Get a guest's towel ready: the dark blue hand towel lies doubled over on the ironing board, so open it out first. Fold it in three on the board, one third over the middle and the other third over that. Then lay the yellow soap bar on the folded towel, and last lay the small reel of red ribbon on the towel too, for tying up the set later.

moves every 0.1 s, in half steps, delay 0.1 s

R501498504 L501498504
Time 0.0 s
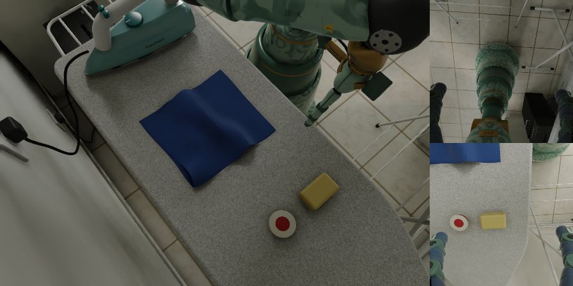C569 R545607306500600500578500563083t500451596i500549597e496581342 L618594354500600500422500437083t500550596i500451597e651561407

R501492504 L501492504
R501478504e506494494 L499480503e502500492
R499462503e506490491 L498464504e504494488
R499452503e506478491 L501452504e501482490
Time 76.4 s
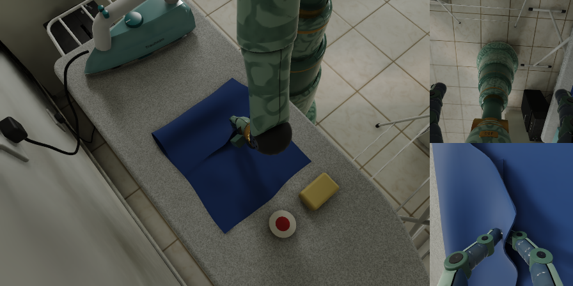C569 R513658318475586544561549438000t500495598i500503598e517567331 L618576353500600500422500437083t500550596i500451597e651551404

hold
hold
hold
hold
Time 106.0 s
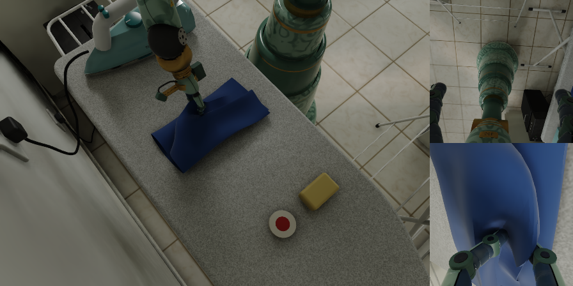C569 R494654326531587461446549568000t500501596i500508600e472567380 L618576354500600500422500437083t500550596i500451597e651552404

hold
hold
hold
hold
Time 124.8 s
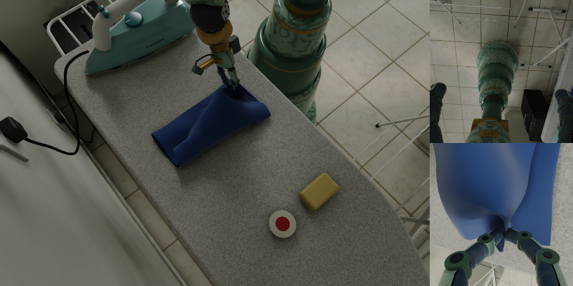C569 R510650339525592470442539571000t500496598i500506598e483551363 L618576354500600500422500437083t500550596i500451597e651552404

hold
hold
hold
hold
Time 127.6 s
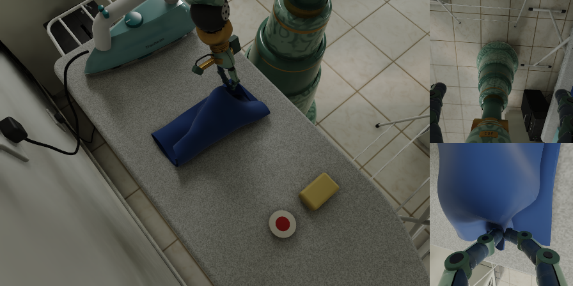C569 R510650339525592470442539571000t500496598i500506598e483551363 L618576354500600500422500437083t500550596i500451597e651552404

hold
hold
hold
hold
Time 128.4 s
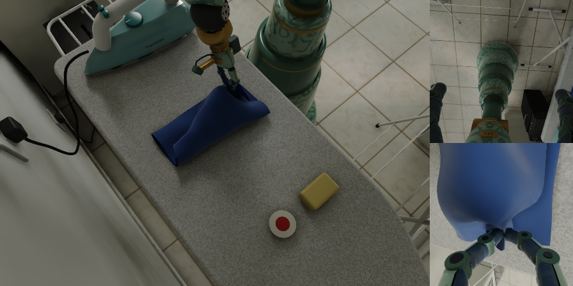C569 R510650339525592470442539571000t500496598i500506598e483551363 L618576354500600500422500437083t500550596i500451597e651552404

hold
hold
hold
hold
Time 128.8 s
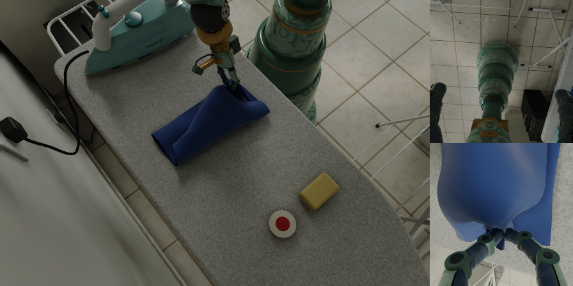C569 R510650339525592470442539571000t500496598i500506598e483551363 L618576354500600500422500437083t500550596i500451597e651552404

hold
hold
hold
hold
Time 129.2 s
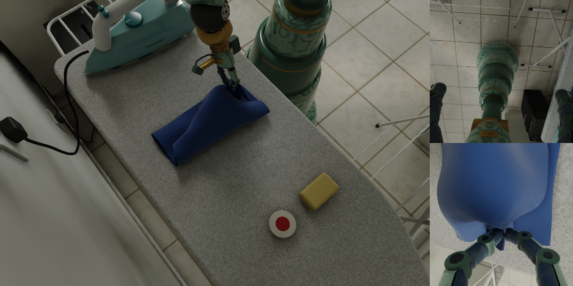C569 R510650339525592470442539571000t500496598i500506598e483551363 L618576354500600500422500437083t500550596i500451597e651552404

hold
hold
hold
hold
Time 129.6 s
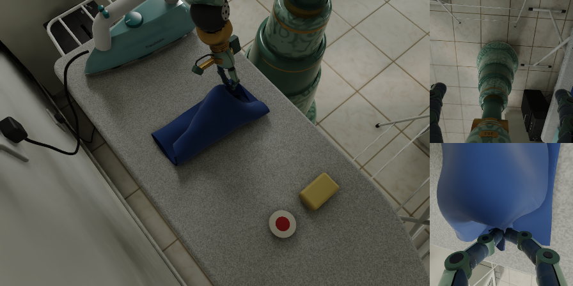C569 R510650339525592470442539571000t500496598i500506598e483551363 L618576354500600500422500437083t500550596i500451597e651552404

hold
hold
hold
hold
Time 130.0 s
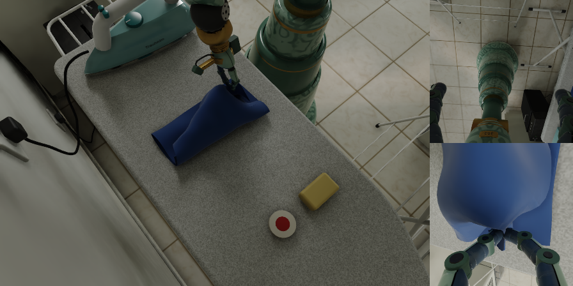C569 R510650339525592470442539571000t500496598i500506598e483551363 L618576354500600500422500437083t500550596i500451597e651552404

hold
hold
hold
hold
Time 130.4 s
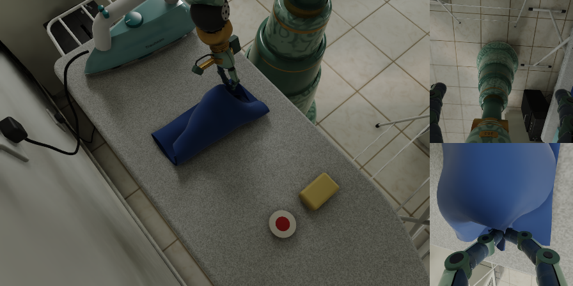C569 R510650339525592470442539571000t500496598i500506598e483551363 L618576354500600500422500437083t500550596i500451597e651552404

hold
hold
hold
hold
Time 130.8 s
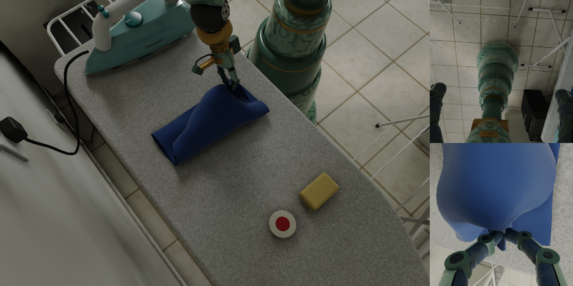C569 R510650339525592470442539571000t500496598i500506598e483551363 L618576354500600500422500437083t500550596i500451597e651552404

hold
hold
hold
hold
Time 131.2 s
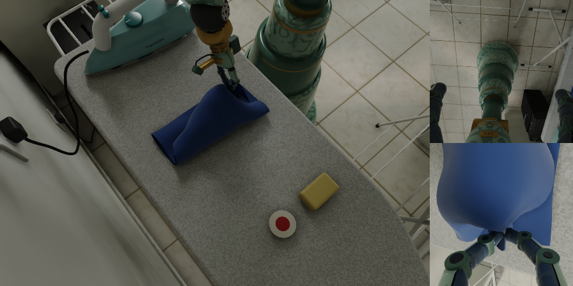C569 R510650339525592470442539571000t500496598i500506598e483551363 L618576354500600500422500437083t500550596i500451597e651552404

hold
hold
hold
hold
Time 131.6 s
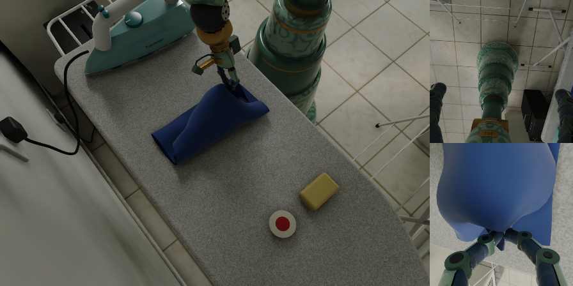C569 R510650339525592470442539571000t500496598i500506598e483551363 L618576354500600500422500437083t500550596i500451597e651552404

hold
hold
hold
hold
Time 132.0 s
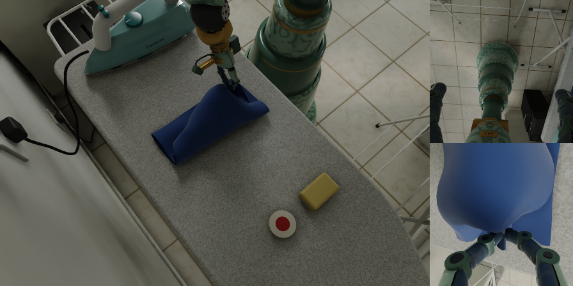C569 R510650339525592470442539571000t500496598i500506598e483551363 L618576354500600500422500437083t500550596i500451597e651552404

hold
hold
hold
hold
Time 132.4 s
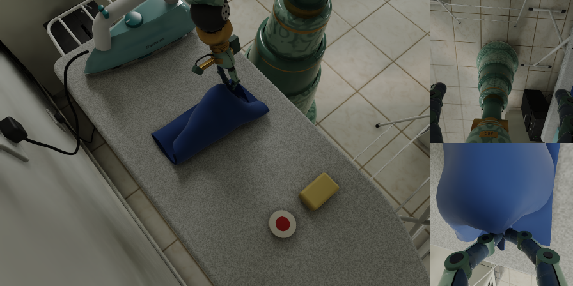C569 R510650339525592470442539571000t500496598i500506598e483551363 L618576354500600500422500437083t500550596i500451597e651552404

R508488483
R519478464499500503500
R524476453
R528480451502502503500
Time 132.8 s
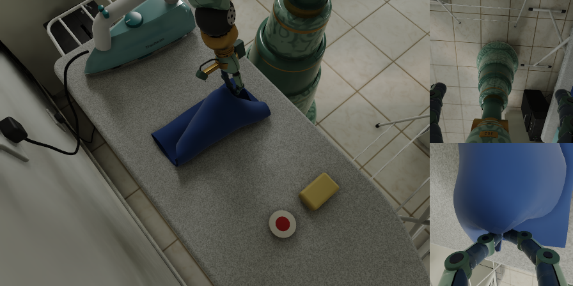C569 R514647332524592470441538571000t500496598i500506598e488547358 L618576353500600500422500437083t500550596i500451597e651552404

R528486451506502506500
R529490453509500506500
R529492460509500506500
R524494470506500506500
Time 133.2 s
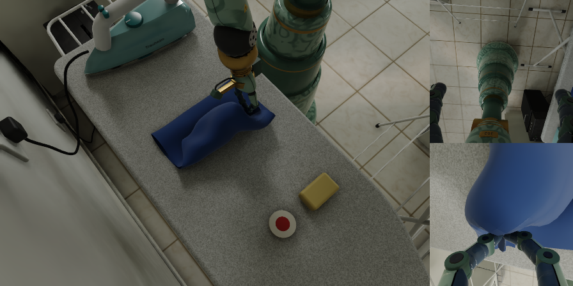C569 R520645321519595476440531574000t500496598i500506598e500544348 L618576353500600500422500437083t500550596i500451597e651552404

R512496485
R503498498
hold
R499498503
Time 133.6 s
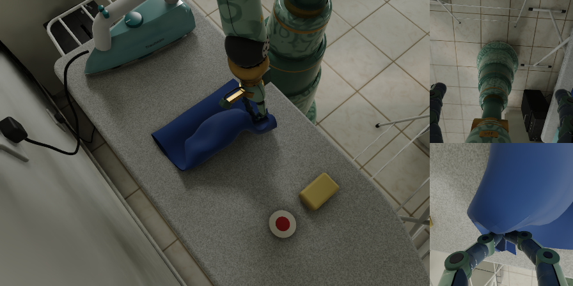C569 R522645319518596477440530574000t500496598i500506598e503543345 L618576354500600500422500437083t500550596i500451597e651552404

hold
hold
hold
hold
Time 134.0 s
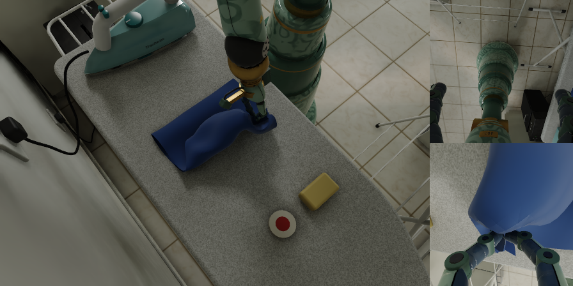C569 R522645319518596477440530574000t500496598i500506598e503543345 L618576354500600500422500437083t500550596i500451597e651552404

hold
hold
hold
hold
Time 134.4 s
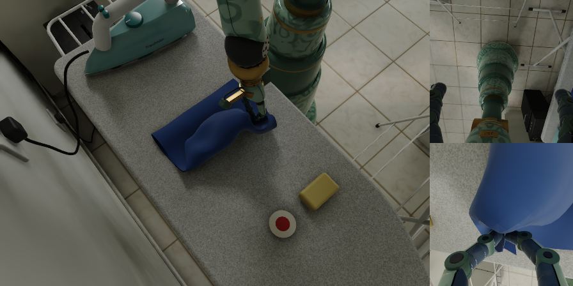C569 R522645319518595477440530574000t500496598i500506598e503543345 L618576354500600500422500437083t500550596i500451597e651552404

hold
hold
hold
hold
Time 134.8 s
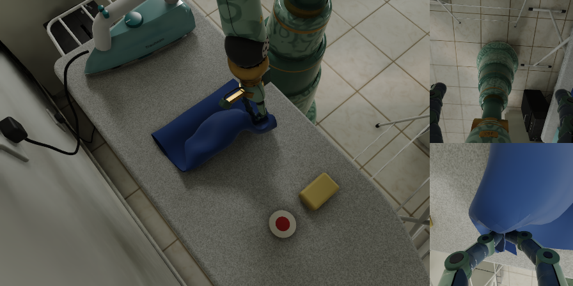C569 R522645319518595477440530574000t500496598i500506598e503543345 L618576354500600500422500437083t500550596i500451597e651552404

hold
hold
hold
hold
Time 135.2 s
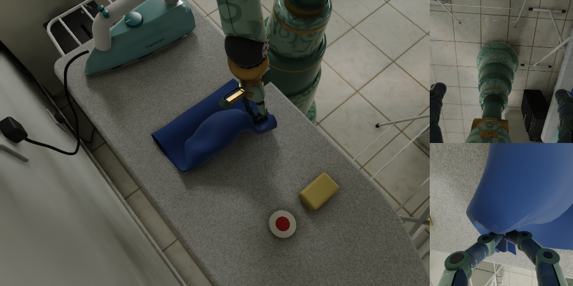C569 R522645319518595477440530574000t500496598i500506598e503543345 L618576354500600500422500437083t500550596i500451597e651552404

hold
hold
hold
R511500481508500504500
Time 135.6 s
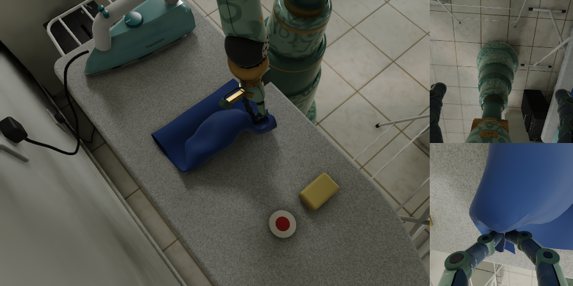C569 R522645319518595477440530574000t500496598i500506598e503543345 L618576354500600500422500437083t500550596i500451597e651552404

R524502460514500510500
R534506449515500512500
R537512447518500512500
R536520450519500514500
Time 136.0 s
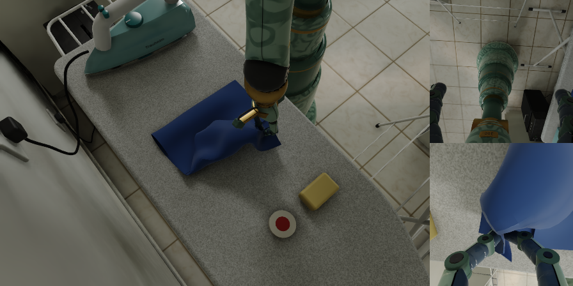C569 R528647308510599488438515577000t500496598i500506598e521545336 L618576353500600500422500437083t500550596i500451597e651552404

R537526454519498514500e586544463
R533532459516500513500e562554471
R526536466513500513500e542558477
R517536479510500508500e522554483
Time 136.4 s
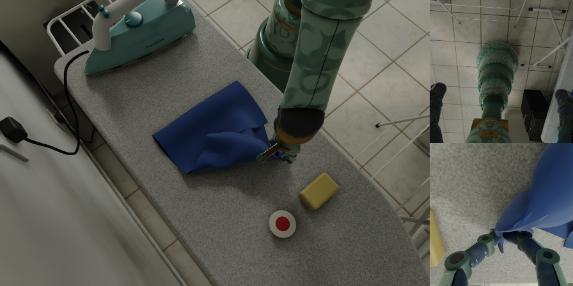C569 R535654299499600501437499577000t500496598i500506598e536555329 L618576353500600500422500437083t500550596i500451597e651552404

R511530491506500506500e500546488
R503516498e491528494
hold
R499498503500500500500
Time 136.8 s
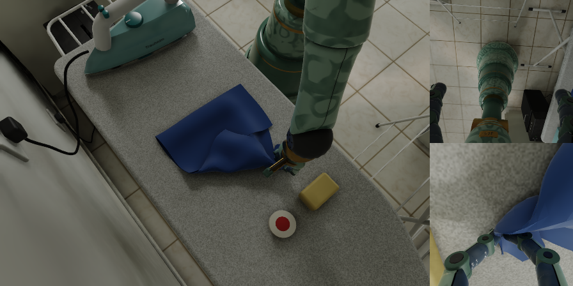C569 R536659297497600504437495577000t500496598i500506598e535561328 L618576354500600500422500437083t500550596i500451597e651551404

R502498503
hold
hold
hold
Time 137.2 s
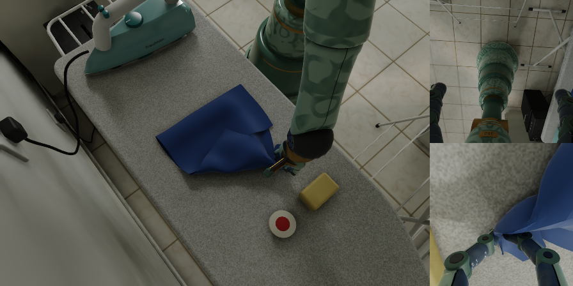C569 R536659297497600504437495577000t500496598i500506598e535561328 L618576354500600500422500437083t500550596i500451597e651551404

hold
Rt500517489i500476485
Rt500504496i500491494
Rt500487499i500510499
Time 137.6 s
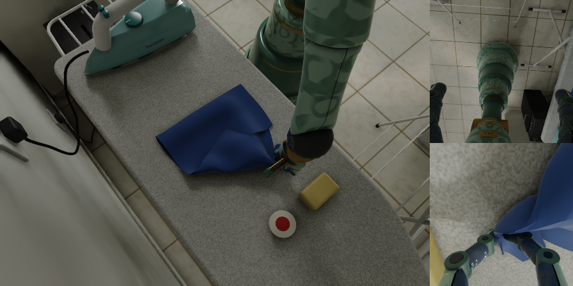C569 R536659297497600504437495577000t500495598i500506597e535561328 L618576354500600500422500437083t500550596i500451597e651551404

Rt500482499i500517499
Rt500480499i500519500
Rt500490499i500512500
Rt500497500i500505500
